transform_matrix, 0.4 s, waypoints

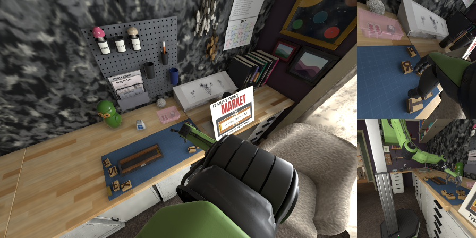R 380 -460 828, -2 6 -100, 33 -94 -6, 62, tips 15 8 124, 24 85 126, 7 85 125, -10 40 66. Base. Head -48 50. Camera 101 -58 1597, 43 -48 -77, -74 -67 0
matrix: 0.944 0.330 -0.017 0.380 0.330 -0.942 0.060 -0.460 0.004 -0.062 -0.998 0.828; gripper: 0.062; thumb: 0.015 0.008 0.124; index: 0.024 0.085 0.126; middle: 0.007 0.085 0.125; ring: -0.010 0.040 0.066
base: 0.000 0.000 0.000
head: -0.837 0.871

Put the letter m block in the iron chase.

matrix: 0.995 0.099 -0.006 0.362 0.100 -0.992 0.072 -0.475 0.001 -0.072 -0.997 0.820; middle: 0.007 0.086 0.125
